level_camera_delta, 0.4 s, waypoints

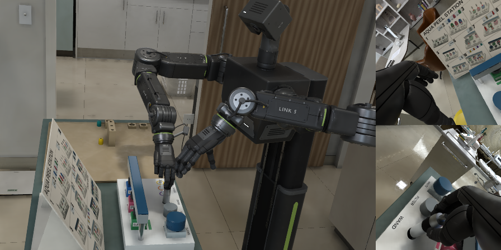R 16 718 1233, 2 100 0, 20 -1 -98, 15, tips 12 25 104, 20 53 105, 5 51 105, -8 36 47, -18 35 43. L 79 547 1016, 0 100 0, 91 0 41, 81, tips 13 10 103, 18 -89 104, 3 -90 105, -11 -90 102, -24 -88 86. Base. Camera 836, 4 39 92, 99 -11 0

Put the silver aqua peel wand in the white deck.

R502500502500500500486t502510497i499492497m500499500r500500500l501499501 L500500500500500500500 B500500500
